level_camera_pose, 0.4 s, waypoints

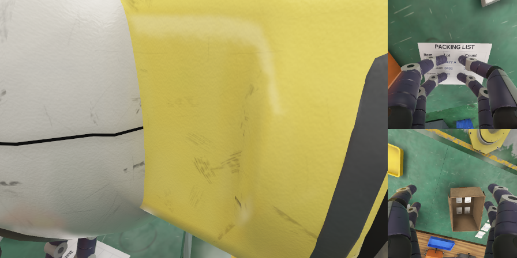R -138 127 1024, 0 100 0, 29 0 -96, 202, tips 29 -117 235, 29 116 235, -29 116 235, -29 -116 235. L -233 352 208, 0 100 -1, 40 1 92, 30, tips 29 28 234, 29 -27 234, -29 -28 234, -29 27 234. Camera 376, 0 36 93, 100 -1 0
R466532506500600500529500404202t500500500i500500500m500500500r500500500 L442588302500600499540501592030t500500500i500500500m500500500r500500500

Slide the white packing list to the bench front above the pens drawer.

L444589308500600500545500589027t500500501i500500501r500501501
